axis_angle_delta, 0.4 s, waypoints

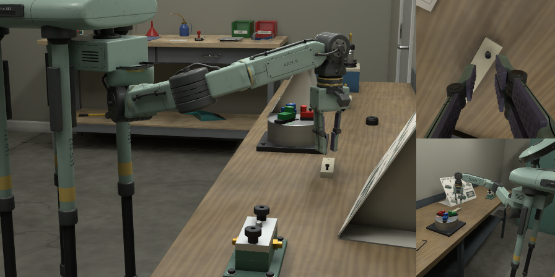R 777 54 80, 0 0 -100, -71 -70 0, 24. Base. Camera 1251 -1548 492, -44 87 -23, 89 45 -1

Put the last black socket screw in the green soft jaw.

position: 0.6 -0.8 -0.8; rotation: -0.99 -0.14 0.01 0.3
base: 0.0 0.1 0.0
